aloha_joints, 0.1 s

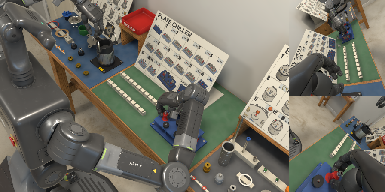R joints 57 42 -46 92 98 -87 -63, 459 -161 85, 3 6 -100, -22 97 5, 11, tips 14 33 124, 24 60 125, 6 58 125, -10 43 56, -22 42 51. L joints 93 73 -67 111 115 -77 -26, 402 265 264, 0 0 -100, -39 92 0, 14, tips 15 -32 124, 24 -61 126, 6 -61 125, -10 -40 66, -21 -39 59. Torso joints 250. Base. Camera -105 -747 1103, 41 53 -75, 79 -61 0
[1.629, 1.277, -1.163, 1.944, 2.004, -1.352, -0.458, 0.15, 0.015, -0.032, 0.124, 0.024, -0.061, 0.126, 0.006, -0.061, 0.125, -0.010, -0.040, 0.066, -0.021, -0.039, 0.059, 0.997, 0.724, -0.807, 1.611, 1.706, -1.512, -1.105, 0.12, 0.014, 0.033, 0.124, 0.024, 0.060, 0.125, 0.006, 0.058, 0.125, -0.010, 0.043, 0.056, -0.022, 0.042, 0.051, 0.250, 0.000, 0.000, 0.000]

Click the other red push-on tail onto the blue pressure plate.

[1.629, 1.278, -1.163, 1.944, 2.004, -1.352, -0.458, 0.15, 0.015, -0.032, 0.124, 0.024, -0.061, 0.125, 0.006, -0.061, 0.125, -0.010, -0.040, 0.066, -0.021, -0.039, 0.059, 0.995, 0.720, -0.810, 1.612, 1.701, -1.507, -1.102, 0.00, 0.015, 0.047, 0.120, 0.022, 0.054, 0.123, 0.006, 0.051, 0.122, -0.010, 0.043, 0.056, -0.021, 0.041, 0.051, 0.250, 0.000, 0.000, 0.000]
